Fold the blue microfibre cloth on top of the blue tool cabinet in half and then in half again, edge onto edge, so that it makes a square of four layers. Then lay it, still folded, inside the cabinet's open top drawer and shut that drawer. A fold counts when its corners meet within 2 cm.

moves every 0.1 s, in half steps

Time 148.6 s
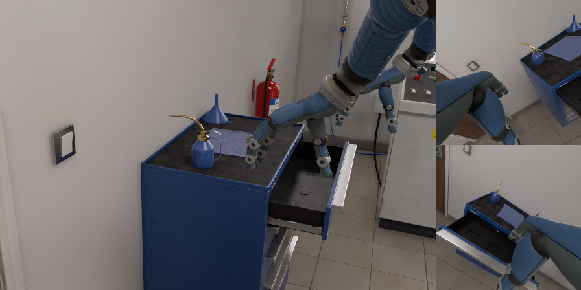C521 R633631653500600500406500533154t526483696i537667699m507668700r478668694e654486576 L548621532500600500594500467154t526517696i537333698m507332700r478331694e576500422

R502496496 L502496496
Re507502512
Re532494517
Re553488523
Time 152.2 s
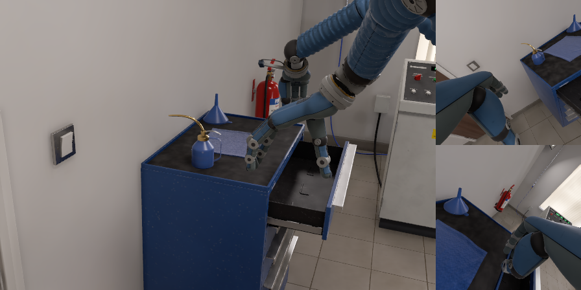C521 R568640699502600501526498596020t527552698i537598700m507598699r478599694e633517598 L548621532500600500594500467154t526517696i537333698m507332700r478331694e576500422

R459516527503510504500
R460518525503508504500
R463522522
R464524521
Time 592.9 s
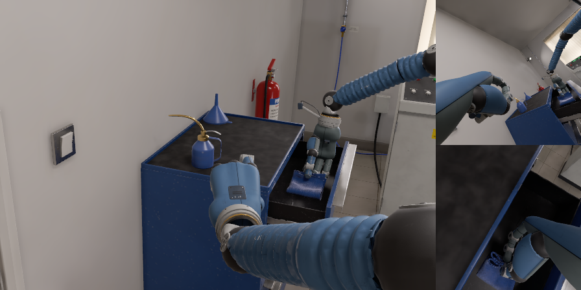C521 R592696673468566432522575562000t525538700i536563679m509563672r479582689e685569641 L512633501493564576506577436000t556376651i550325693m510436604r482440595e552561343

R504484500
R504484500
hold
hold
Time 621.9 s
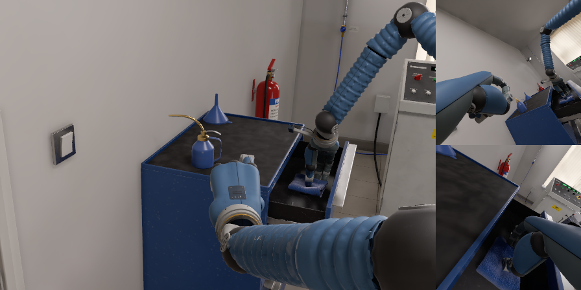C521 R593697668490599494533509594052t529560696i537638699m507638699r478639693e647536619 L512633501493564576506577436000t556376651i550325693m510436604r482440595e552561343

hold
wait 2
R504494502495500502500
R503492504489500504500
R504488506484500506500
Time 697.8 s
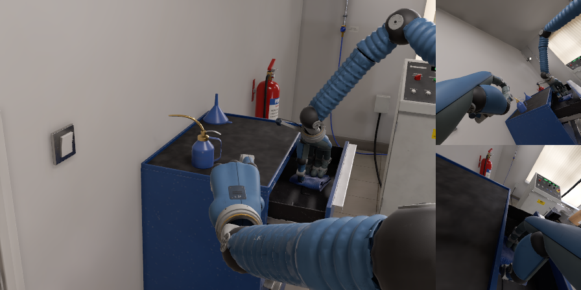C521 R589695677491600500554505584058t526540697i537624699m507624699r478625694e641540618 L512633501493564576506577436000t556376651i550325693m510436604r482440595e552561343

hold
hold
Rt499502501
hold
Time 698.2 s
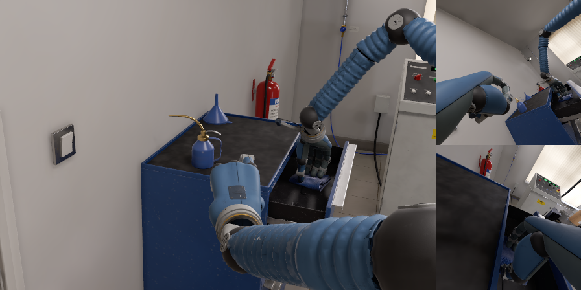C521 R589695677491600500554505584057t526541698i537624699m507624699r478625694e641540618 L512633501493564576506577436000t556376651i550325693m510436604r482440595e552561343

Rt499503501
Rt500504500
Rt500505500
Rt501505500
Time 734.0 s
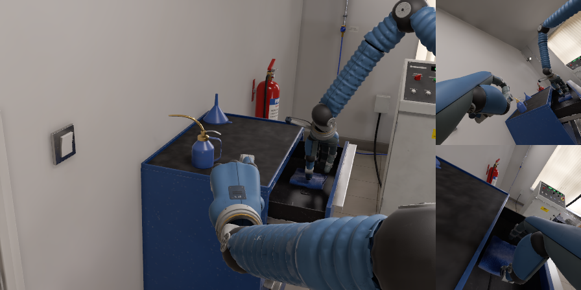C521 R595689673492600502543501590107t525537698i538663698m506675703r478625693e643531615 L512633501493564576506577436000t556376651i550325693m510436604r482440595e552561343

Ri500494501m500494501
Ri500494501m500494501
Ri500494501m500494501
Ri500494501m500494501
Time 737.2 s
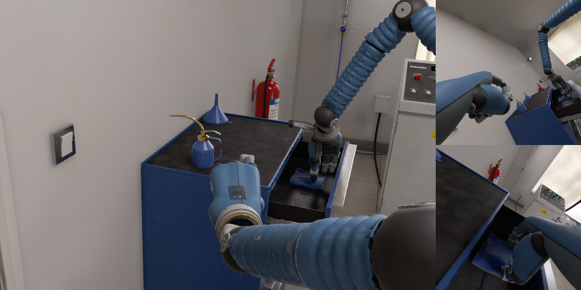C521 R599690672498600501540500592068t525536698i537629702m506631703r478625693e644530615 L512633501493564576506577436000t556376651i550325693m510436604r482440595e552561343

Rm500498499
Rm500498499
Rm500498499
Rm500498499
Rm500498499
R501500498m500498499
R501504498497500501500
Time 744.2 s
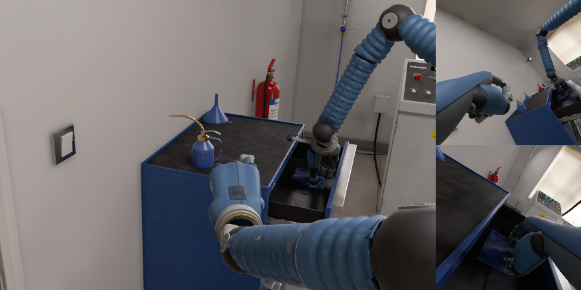C521 R599697672500599511539490592053t528559697i537642699m507635699r478625693e633537611 L512633500493564576506577436000t556376651i550325693m510436604r482440595e552561343

R504502500
hold
hold
Ri500503500m500506501
hold
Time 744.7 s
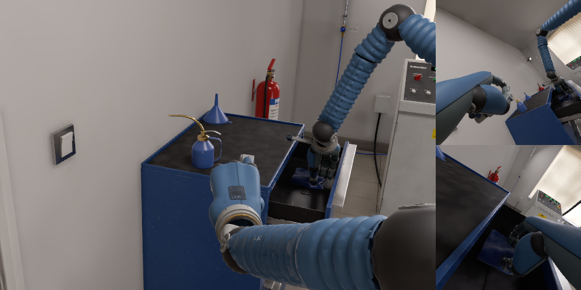C521 R599697672500599511539490592055t528559696i537643699m507637700r478625693e633537611 L512633500493564576506577436000t556376651i550325693m510436604r482440595e552561343

Ri500503500m500506500
Ri500503500m500505500
Rm500505500
Ri500502500m500505500
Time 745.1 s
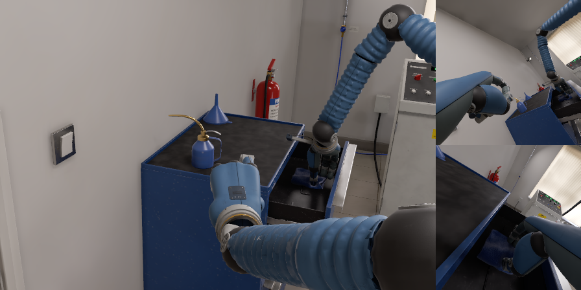C521 R599697672500599511539490592059t528559696i537646700m507643700r478625693e633537611 L512633500493564576506577436000t556376651i550325693m510436604r482440595e552561343

Ri500502500
hold
Ri500502500
hold
Ri500502500
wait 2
R504502500497502501500
R506504501
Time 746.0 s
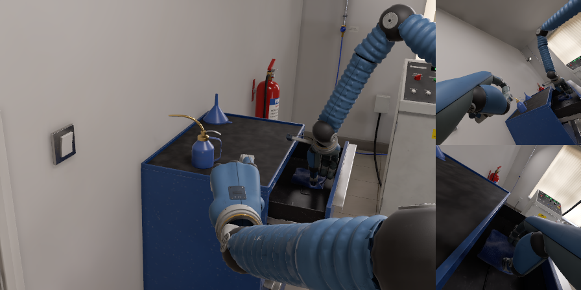C521 R599697672500599510539491592062t528559696i537649700m507645700r478625693e634537611 L512633500493564576506577436000t556376651i550325693m510436604r482440595e552561343

R506504501496502503500
Rt501500500
hold
hold
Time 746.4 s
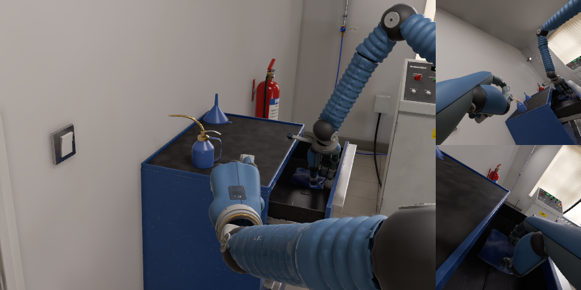C521 R599697672498600509540493591061t528560696i537649700m507645700r478625693e635537612 L512633500493564576506577436000t556376651i550325693m510436604r482440595e552561343

hold
Ri500502500m500506500
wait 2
Ri500502500m500503500
Rm500503500
hold
Ri500502500
hold
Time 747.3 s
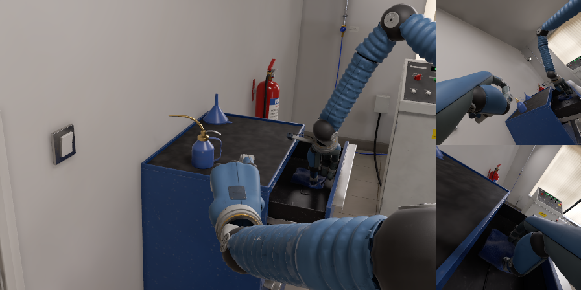C521 R599697672498600509540493591065t528561696i537653700m507650699r478625693e635537612 L512633500493564576506577436000t556376651i550325693m510436604r482440595e552561343

hold
R505498503496500500500
R505494503490500502500
R506490505487502505500
R506490505484502506500
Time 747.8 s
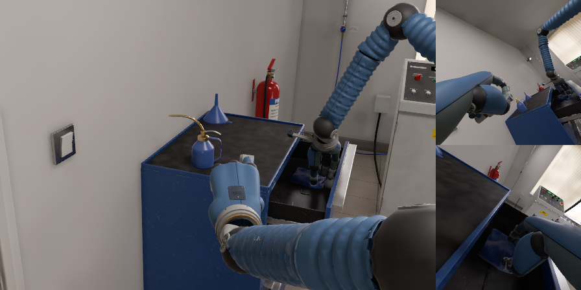C521 R599697672498600505540497592066t529560696i537653700m507650699r478625693e638536614 L512633501493564576506577436000t556376651i550325693m510436604r482440595e552561343

R506488505484502506500
R505486504484500506500
R505484504486500507500
R503486504485500508500
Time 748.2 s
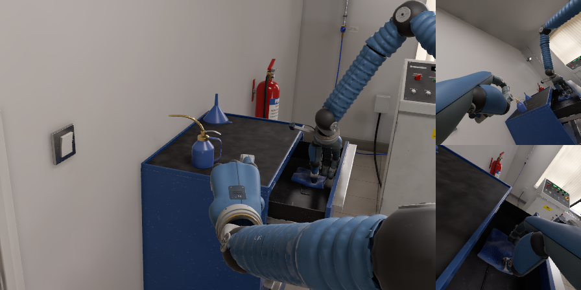C521 R599695673495600496541506591067t529560696i537654700m507651699r478625693e647534619 L512633501493564576506577436000t556376651i550325693m510436604r482440595e552561343

R503486504485500508500
R503486504486500507500
R503486504486500507500
R501486503489500506500
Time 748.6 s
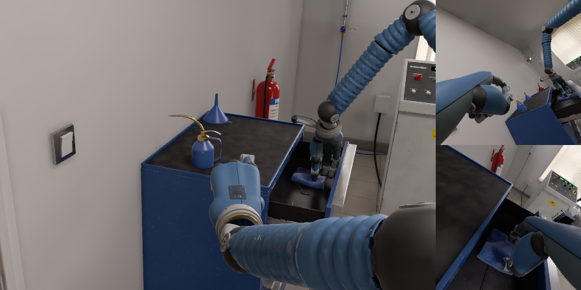C521 R599693674491599487540516590067t529560696i537654700m507652699r478625693e655534623 L512632501493564576506577436000t556376651i550325693m510436604r482440595e552561343

hold
R501494498496500503500
hold
hold
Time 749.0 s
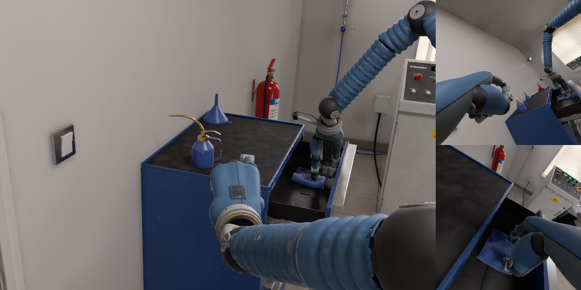C521 R599692674489598484540520589067t529560696i537654700m507652699r478625693e659534625 L512633501493564576506577436000t556376651i550325693m510436604r482440595e552561343

R502492496
R500490496
hold
hold
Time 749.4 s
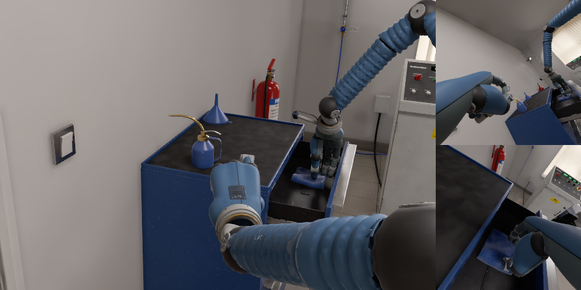C521 R599692674489598484540520589067t529560696i537654700m507652700r478625693e659534625 L512633501493564576506577436000t556376651i550325693m510436604r482440595e552561343

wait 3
R504488497
R504480497
R501474498
R501474498
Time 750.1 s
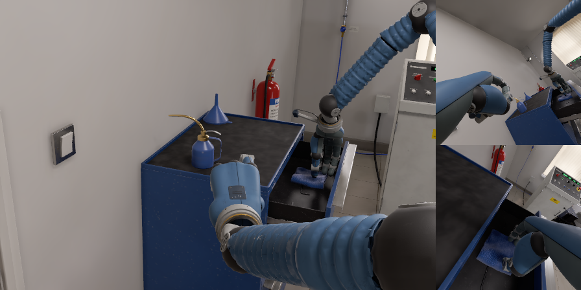C521 R599690674489598484540520589067t529560696i537654700m507652700r478625693e661532625 L512633501493564576506577436000t556376651i550325693m510436604r482440595e552561343

R501474498
R502474496
R502474496
R502476496
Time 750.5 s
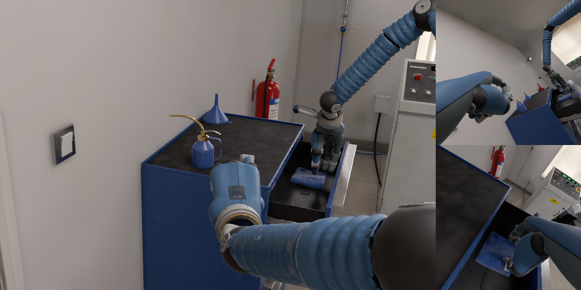C521 R599686674488598483540520589067t529560696i537654700m507652700r478625693e662530624 L512633501493564576506577436000t556376651i550325693m510436604r482440595e552561343

R501482498
hold
hold
hold
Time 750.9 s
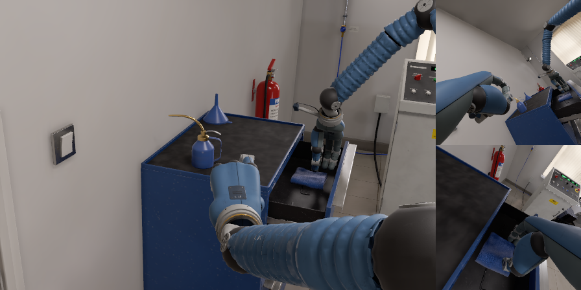C521 R599684674489598483540520589067t529560696i537654700m507652700r478625693e663529624 L512633501493564576506577436000t556376651i550325693m510436604r482440595e552561343

hold
hold
R504474497
R504452497
R504428497
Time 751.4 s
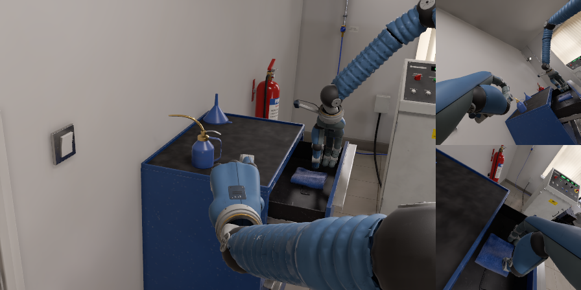C521 R599680674488598484540520589067t529560696i537654700m507652700r478625693e665528624 L512633501493564576506577436000t556376651i550325693m510436604r482440595e552561343

R506418496
R520420494
R536426490502498501500
R564446486503498499500e546458486
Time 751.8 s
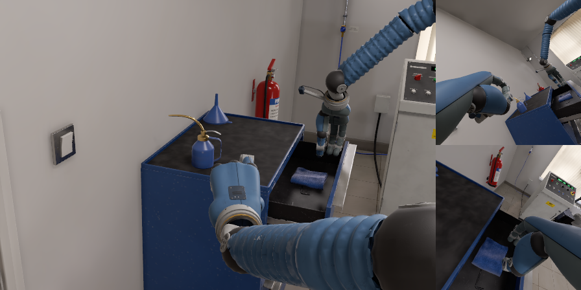C521 R603667673488598485539519590067t529560696i537654700m507652700r478625693e673520622 L512633501493564576506577436000t556376651i550325693m510436604r482440595e552561343

R585464482504496500500
R601482478505496498500
R605490478505496498500
R605494478504498497500
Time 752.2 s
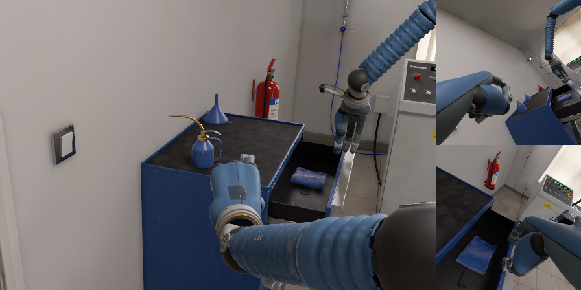C521 R619664670487598488537516592067t529560696i537654700m507652700r478625693e685511618 L512632501493564576506577436000t556376651i550325693m510436604r482440595e552561343

R605496478504498497500
R605496478504498495500e511460467
R605496478506496496500e474448451
R602492479506498496500e448442441
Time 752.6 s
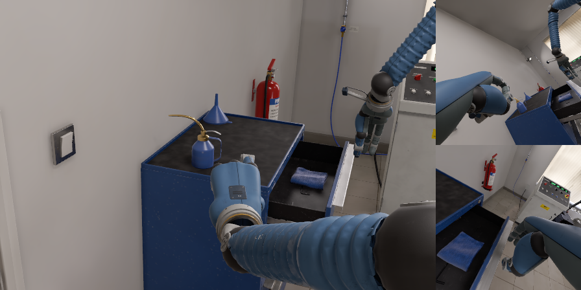C521 R637664667487599491534513593067t529560696i537654700m507652700r478625693e691504613 L512633501493564576506577436000t556376651i550325693m510436604r482440595e552561343

R600492480506498496500e448452445
R584494482e451466457
R566496487e457480469
R537496491502500496500e460490481
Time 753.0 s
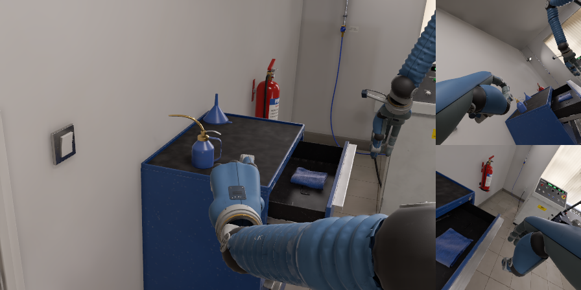C521 R651663664487599493533511594067t529560696i537654700m507652700r478625693e687496605 L512632501493564576506577436000t556376651i550325693m510436604r482440595e552561343

R518496495
hold
hold
R504496497
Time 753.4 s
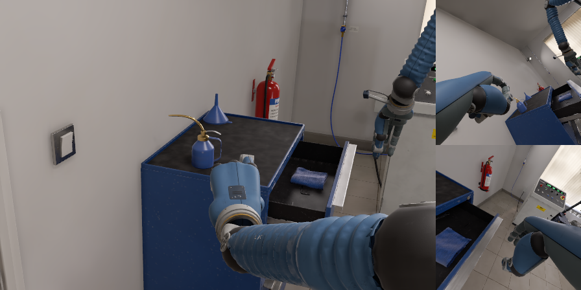C521 R652663664489599493533510594067t529560696i537654700m507652700r478625693e685495603 L512633501493564576506577436000t556376651i550325693m510436604r482440595e552561343

hold
hold
hold
R495496487504496497500t498492502i500496500m500496500r500496500e478504501
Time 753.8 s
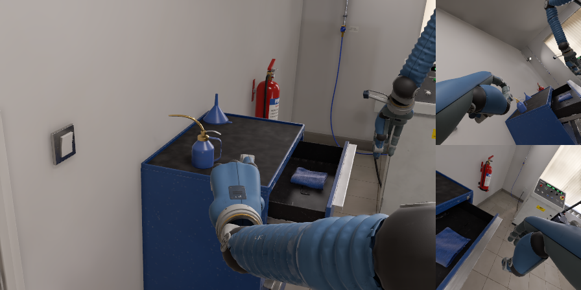C521 R652663664489599493533510594068t529559696i537654700m507652700r478625693e685495603 L512633501493564576506577436000t556376651i550325693m510436604r482440595e552561343

R487496476511490496500t498499502i500488500m500488500r500488500e470504497
R475494460519482493500t498501501i500488500m500488500e458504496
R465494448525476489500t499499500i500488500m500488500r500488500e458510500
R457494440527472489500t499500500i500488500m500488500r500489500e453516507
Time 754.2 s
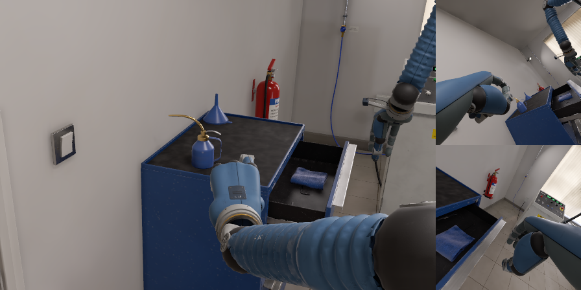C521 R648662658494600504523497597055t527556698i537638700m507637700r478610693e681495602 L512633501493564576506577436000t556376651i550325693m510436604r482440595e552561343

R456500438527470489500i500488500m500488500r500489500
R456510438527470489500t500501500i500488500m500488500r500488500
R458526439527470490500t500501500i500488500m500488500r500488500
R466556449519476493500t500501500i500488500m500488500r500495500
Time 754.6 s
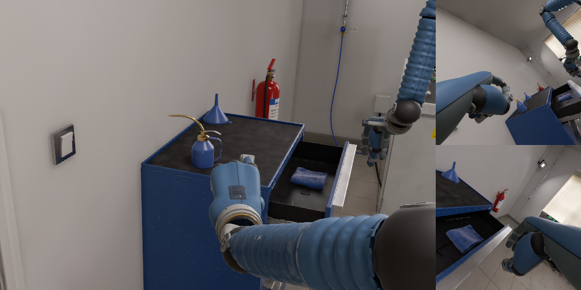C521 R640664649500597522505478597038t526557698i537622700m507621700r478595694e668501604 L512633501493564576506577436000t556376651i550325693m510436604r482440595e552561343

R478586463512482497500t500502500i500488500m500488500r500495500e415612564
R487596481i500488500m500488500e436614565
R490586493i500488500m500488500e454600551
R483556503i500487500m500488500e473562529
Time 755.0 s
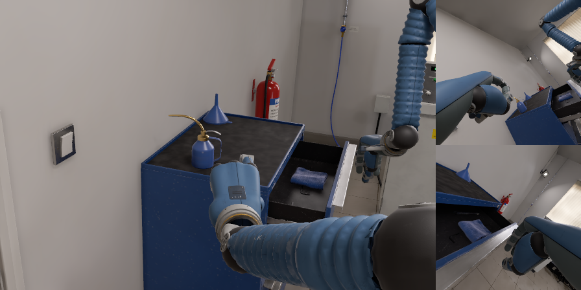C521 R637680646500596527499473596021t526559698i537606700m507605700r478592694e655519614 L512633501493564576506577436000t556376651i550325693m510436604r482440595e552561343

R477530507i500487500m500488500e482532511
R479508503i500487500m500488500e490512502
Rt500503499i500499499m500500499r500503500e494504499
Rt501500500i500497500m500498500r501500500
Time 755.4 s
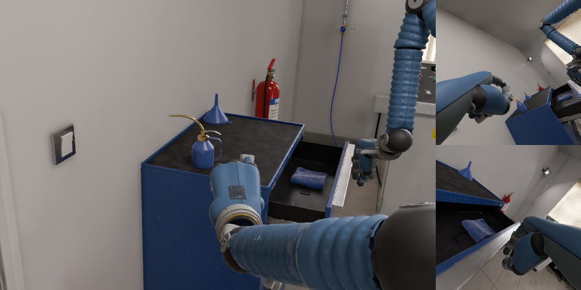C521 R634683647500597525499475597009t526560698i537595699m507596699r478593694e653523616 L512633500493564576506577436000t556376651i550325693m510436604r482440595e552561343

Rt500501500i500498500m500498500
Rt500504498i500494499m500495499
Rt501509497i500493498m500496499r500499500
Rt500498500i500499500m500499500
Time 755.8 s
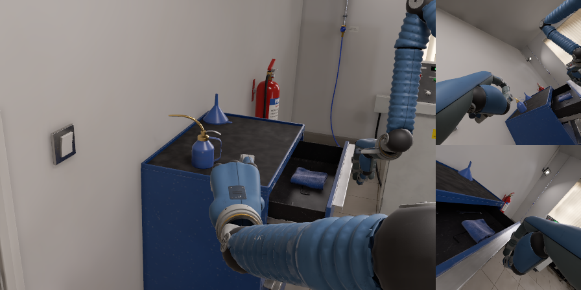C521 R634683647499597525499475597000t527566696i537589699m507591699r478592694e653523616 L512633501493564576506577436000t556376651i550325693m510436604r482440595e552561343

R498496499
R489496504
R479496508t500497501
R472496509
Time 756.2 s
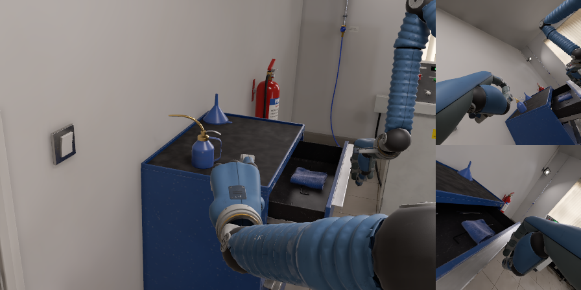C521 R632683648499597525499475597005t526559698i537588699m507591699r478591694e653523616 L512632501493564576506577436000t556376651i550325693m510436604r482440595e552561343

R462496511
R451496515i501503501
R441496519
R433496522i501504501e468504483
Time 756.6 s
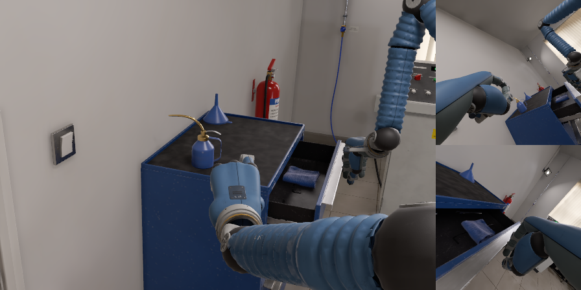C521 R624683651500597525499475597006t526558698i537589699m507591699r478591694e649523614 L512633501493564576506577436000t556376651i550325693m510436604r482440595e552561343

R428496522e466506482
R427496523i500504501e466508482
R425496523e464510483
R425494523i500504502e464512483
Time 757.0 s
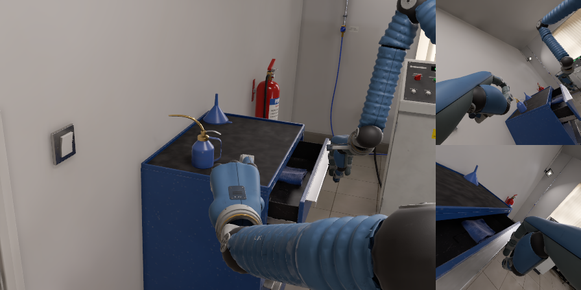C521 R612683655500597525500475597006t526558698i537590699m507591699r478591694e644523611 L512633501493564576506577436000t556376651i550325693m510436604r482440595e552561343

R425494523e464514483
R425494523e464516483
R430494523e466518484
R436494519e468518487
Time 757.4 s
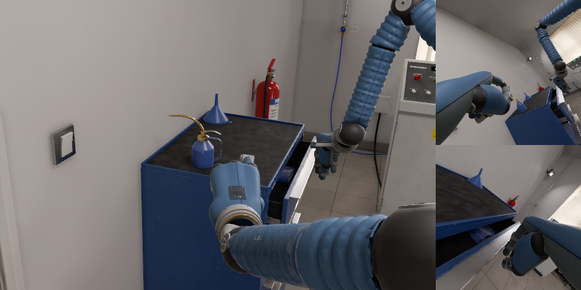C521 R600683660500597525500475597007t526558698i537592701m507591699r478591694e639525608 L512633501493564576506577436000t556376651i550325693m510436604r482440595e552561343

R449496516502498501500i501502500e472516489
R462496511e477514492
R472496507e483514494
R477494507i500501500
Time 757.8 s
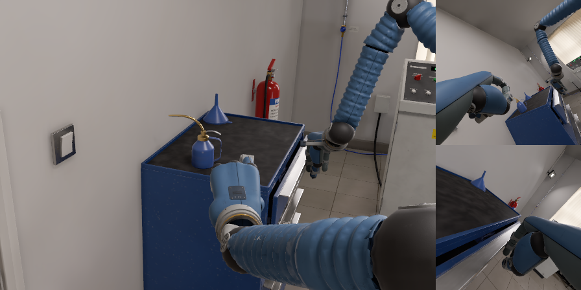C521 R593683662500597525499475597007t526558698i537592700m507591699r478591694e636526607 L512633501493564576506577436000t556376651i550325693m510436604r482440595e552561343

R478494505
R477494507i500501500
R475494506i500501500
R475494506
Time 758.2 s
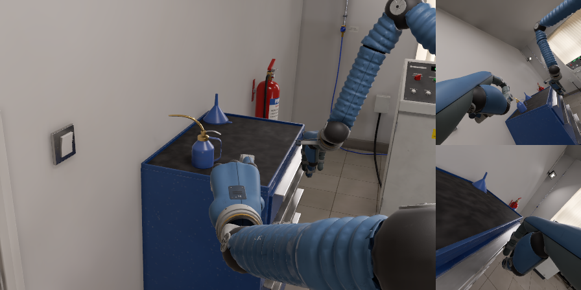C521 R588683663500597526499474597007t526558698i537592700m507591699r478591694e635527606 L512633501493564576506577436000t556376651i550325693m510436604r482440595e552561343

R480496504
Ri500499500
hold
Ri500499500
